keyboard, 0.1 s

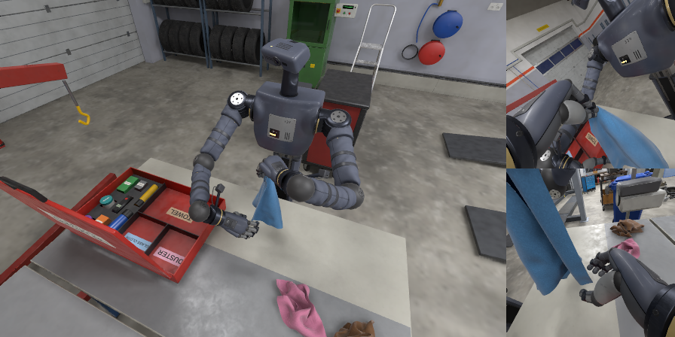R -6 784 557, 43 71 56, 79 -1 -61, 43, tips 15 18 124, 21 76 125, 4 76 125, -13 76 122, -28 79 109. L 64 569 602, -20 87 46, 36 50 -79, 0, tips 13 -42 125, 22 -47 124, 3 -53 129, -13 -47 122, -27 -49 109. Base. Camera 982, 1 67 74, 100 -1 0

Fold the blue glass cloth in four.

R> d1 f1 w1 x4 thumb 0 3 0 index 0 -2 0 ring 0 -2 0 little 0 -1 0
